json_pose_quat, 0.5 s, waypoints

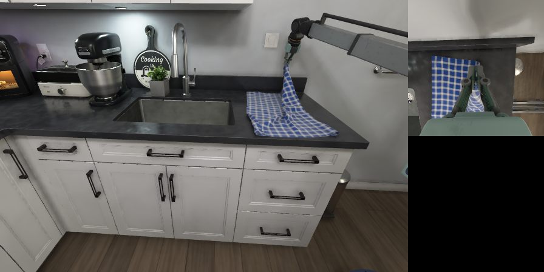R 969 352 1118, 38 1 -92, 0 -100 -1, 2. Base. Camera -341 804 1314, 87 5 -50, 6 -100 1
{"arm": {"position": [0.969, 0.352, 1.118], "rotation": [0.004, -0.981, -0.001, -0.196], "gripper": 0.002}, "base": [0.000, 0.000, 0.000]}

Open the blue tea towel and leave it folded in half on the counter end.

{"arm": {"position": [0.980, 0.462, 1.092], "rotation": [0.001, -0.978, -0.001, -0.206], "gripper": 0.001}}
